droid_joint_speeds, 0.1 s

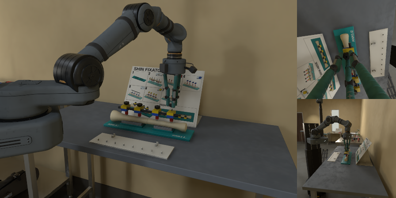R joints 15 -40 49 61 -24 83 -163, 641 153 995, 0 0 -100, -28 -96 0, 24. Torso joints 799. Base. Camera 109 -679 1273, 43 87 -26, 90 -44 2

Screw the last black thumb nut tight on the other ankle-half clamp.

[0.00, 0.00, 0.00, 0.00, 0.00, 0.00, 0.00, 0.89, 0.000, 0.000, 0.000, 0.00]
